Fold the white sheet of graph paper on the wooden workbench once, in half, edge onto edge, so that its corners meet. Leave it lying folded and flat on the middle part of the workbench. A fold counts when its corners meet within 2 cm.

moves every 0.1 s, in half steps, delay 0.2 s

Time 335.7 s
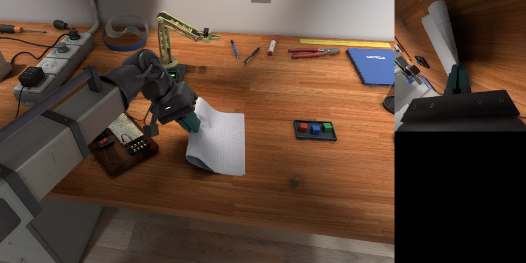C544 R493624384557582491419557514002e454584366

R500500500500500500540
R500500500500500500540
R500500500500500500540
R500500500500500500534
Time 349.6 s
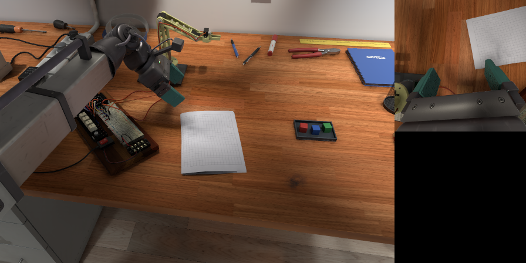C544 R482617416566576502504499400093e442580392

R500436500e496450499
R500440500e497450499
R500442500e497450499
R500442500e497450499
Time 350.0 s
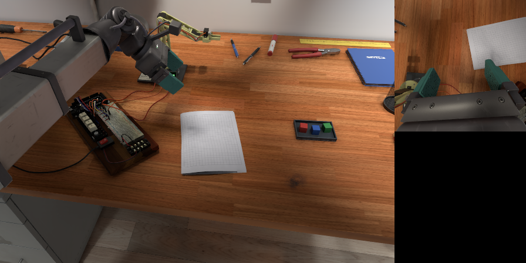C544 R482606416567574502504499400093e441570392

R500442500e499450498
R500446500e502450499
R500458500e504452501
R500474500e504470499
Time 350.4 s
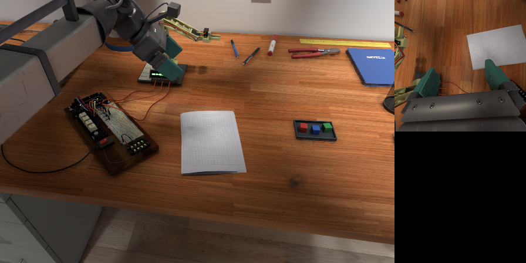C544 R482596416567575502504499400093e441560392

hold
hold
hold
hold
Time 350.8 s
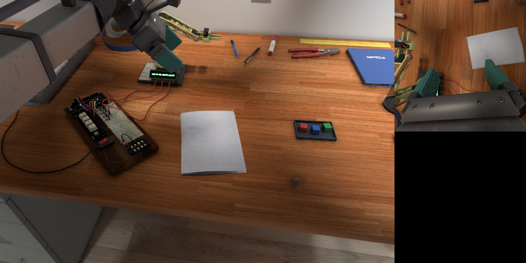C544 R482593416565576502504499400093e442556392

hold
hold
hold
hold
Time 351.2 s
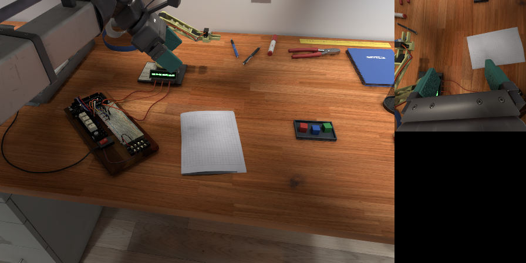C544 R482593416565576502504499400093e442556392

hold
hold
hold
hold
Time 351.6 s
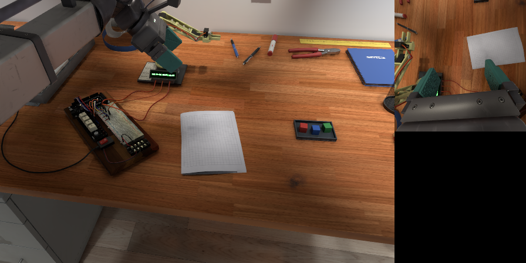C544 R482593416565576502504499400093e442556392

done
